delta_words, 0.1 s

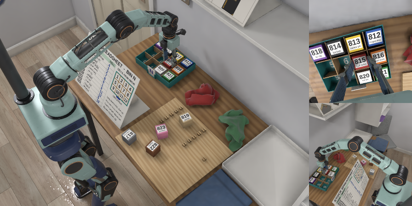R 27 1381 1318, 0 100 0, 69 0 -73, 48. Base. Camera 2251, -3 80 60, 100 4 0

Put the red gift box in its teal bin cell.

R right 0 open 15
